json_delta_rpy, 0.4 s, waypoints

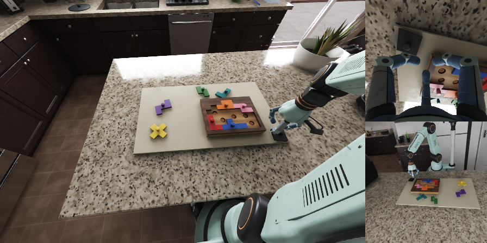R 273 -233 81, 0 1 -100, 33 94 1, 28, tips 0 -22 133, 19 11 132, -19 11 132. Base. Camera 44 202 554, 54 -6 -84, -11 -99 0

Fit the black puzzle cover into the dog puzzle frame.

{"arm": {"position": {"x": -13.2, "y": -48.0, "z": -21.7}, "rotation": {"roll": -0.5, "pitch": -0.1, "yaw": -16.0}, "thumb": {"thumb_x": 0.0, "thumb_y": 0.1, "thumb_z": -0.4}, "index": {"index_x": 0.5, "index_y": -0.1, "index_z": 0.0}, "middle": {"middle_x": -0.5, "middle_y": 0.4, "middle_z": 0.0}}, "base": {"forward": 0.0, "left": 0.1, "turn_left": 0.0}}
